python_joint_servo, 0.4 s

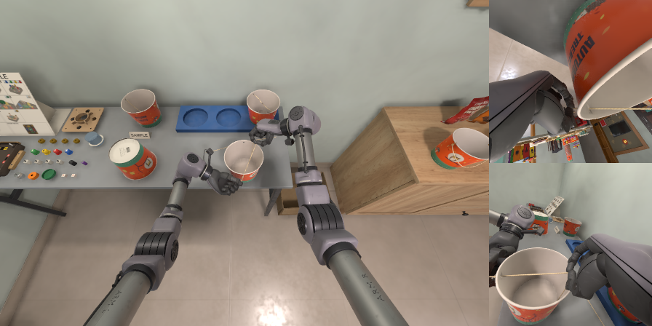R joints 47 -6 58 47 -84 -43, 649 -44 969, -14 39 -91, 56 79 25, 0, tips 14 42 109, 21 48 110, 5 45 63, -12 43 56, -28 40 51. L joints 32 2 40 -121 100 -109, 494 7 904, -28 -95 17, 15 13 98, 0, tips 14 -42 108, 21 -48 109, 5 -45 63, -12 -43 56, -28 -40 51. Torso joints 502. Base. Head 0 62. Camera 224 0 1596, 47 0 -88, 0 -100 0
right.servo_j([0.816, -0.096, 1.013, 0.826, -1.462, -0.751])
right.gripper.move(0.000)
right.move_thumb(0.014, 0.042, 0.109)
right.move_index(0.021, 0.048, 0.110)
right.move_middle(0.005, 0.045, 0.063)
right.move_ring(-0.012, 0.043, 0.056)
right.move_little(-0.028, 0.040, 0.051)
left.servo_j([0.557, 0.033, 0.706, -2.119, 1.750, -1.908])
left.gripper.move(0.000)
left.move_thumb(0.014, -0.042, 0.108)
left.move_index(0.021, -0.048, 0.109)
left.move_middle(0.005, -0.045, 0.063)
left.move_ring(-0.012, -0.043, 0.056)
left.move_little(-0.028, -0.040, 0.051)
torso.move(0.502)
base.move(0.000, 0.000, 0.000)
head.move(0.001, 1.083)

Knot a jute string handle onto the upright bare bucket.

right.servo_j([0.820, -0.095, 1.010, 0.827, -1.462, -0.751])
right.gripper.move(0.001)
right.move_thumb(0.016, 0.049, 0.105)
right.move_index(0.020, 0.042, 0.104)
right.move_little(-0.027, 0.039, 0.051)
left.servo_j([0.545, 0.037, 0.720, -2.116, 1.754, -1.906])
left.move_thumb(0.017, -0.050, 0.103)
left.move_index(0.021, -0.041, 0.104)
left.move_little(-0.027, -0.039, 0.051)
